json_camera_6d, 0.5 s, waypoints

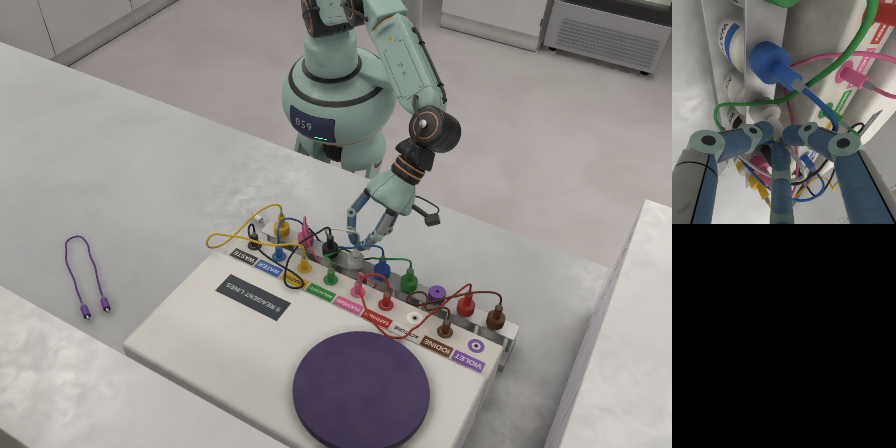R 45 34 1231, -53 80 27, -62 -15 -77, 9, tips 0 -20 146, 9 2 144, -9 2 144. Base. Camera 1027, 1 -71 -70
{"arm": {"position": [0.045, 0.034, 1.231], "rotation": [0.575, 0.575, -0.582, -0.623, -0.153, -0.767], "gripper": 0.009, "thumb": [0.000, -0.020, 0.146], "index": [0.009, 0.002, 0.144], "middle": [-0.009, 0.002, 0.144]}, "base": [0.000, 0.000, 0.000]}

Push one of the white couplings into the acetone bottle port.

{"arm": {"position": [0.043, 0.040, 1.234], "rotation": [0.576, 0.575, -0.582, -0.624, -0.152, -0.767], "gripper": 0.000, "thumb": [0.000, -0.020, 0.146], "index": [-0.003, 0.000, 0.138], "middle": [0.001, -0.001, 0.138]}, "base": [0.000, 0.000, 0.000]}
